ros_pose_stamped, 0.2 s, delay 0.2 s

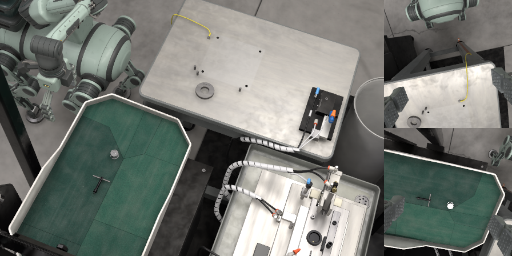R 379 -578 256, 0 0 -100, 0 100 0, 116. L 407 -10 269, 0 0 -100, 0 100 0, 116. Camera 956 -1271 1610, -13 48 -87, 94 35 5
right_pose: {position: {x: 0.3794, y: -0.5784, z: 0.2557}, orientation: {x: 0.000, y: 1.000, z: 0.000, w: 0.000}}
right_gripper: {position: 0.1160}
left_pose: {position: {x: 0.4073, y: -0.0095, z: 0.2691}, orientation: {x: 0.000, y: 1.000, z: 0.000, w: 0.000}}
left_gripper: {position: 0.1160}

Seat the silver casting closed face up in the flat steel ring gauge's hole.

right_pose: {position: {x: 0.3866, y: -0.5764, z: 0.2456}, orientation: {x: 0.000, y: 1.000, z: 0.000, w: 0.000}}
right_gripper: {position: 0.0760}
